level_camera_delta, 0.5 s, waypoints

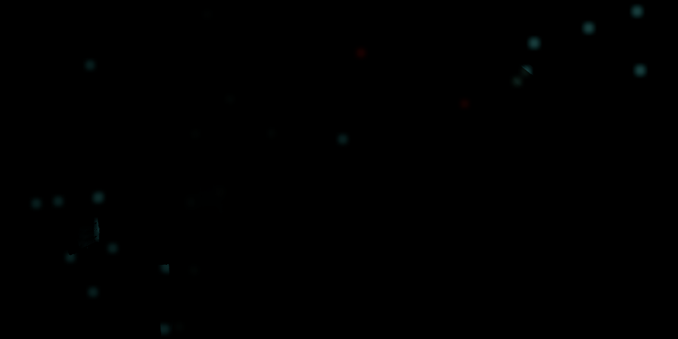R -271 588 861, -69 46 56, -30 -88 36, 20, tips 0 0 179, 25 15 132, -25 15 132. Camera 1775, 1 42 91, 100 -3 0

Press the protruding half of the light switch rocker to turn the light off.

R501500501500501499501t500500501i500500500m500500500
